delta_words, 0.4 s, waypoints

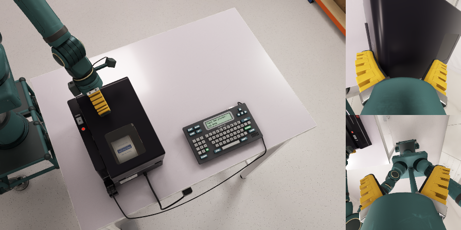R -589 492 313, 0 100 0, -90 0 -43, 87. L -181 877 432, 34 88 -32, 34 -43 -83, 87. Camera 1050, 4 91 41, 100 -5 0

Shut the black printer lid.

R right 1 near 1 tipaway 0 L left 3 down 25 away 6 tipaway 1 tipleft 1
